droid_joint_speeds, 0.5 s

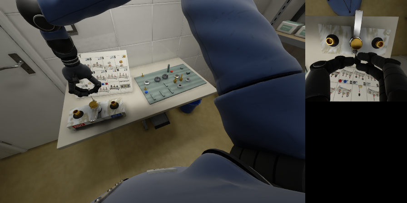R joints 117 4 -103 105 -69 23 100, 620 199 176, 0 6 -100, -5 100 6, 3, tips 0 -15 158, 15 12 160, -15 10 160. Torso joints 580. Base. Camera 131 -23 591, 62 -18 -77, -28 -96 0

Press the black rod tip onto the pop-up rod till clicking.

[-0.03, -0.01, -0.01, 0.01, 0.01, -0.04, 0.01, 1.00, 0.000, 0.000, 0.000, 0.000, 0.000, 0.000, 0.000, 0.000, 0.000, 0.000, 0.000, 0.000, 0.000]
